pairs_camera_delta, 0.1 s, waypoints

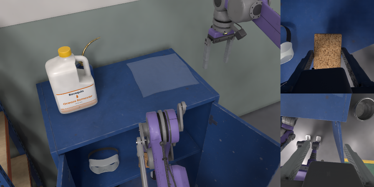R 279 -115 967, 3 76 66, 92 -28 29, 80. L 28 309 1326, -14 46 88, 99 5 13, 65. Camera 1680, -3 -76 -65

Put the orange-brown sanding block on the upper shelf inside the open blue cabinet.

R: position x=+0 y=+0 z=+0 | L: position x=-2 y=+1 z=+20 rotation rx=+0.0 ry=+1.5 rz=+1.2 grip=-10
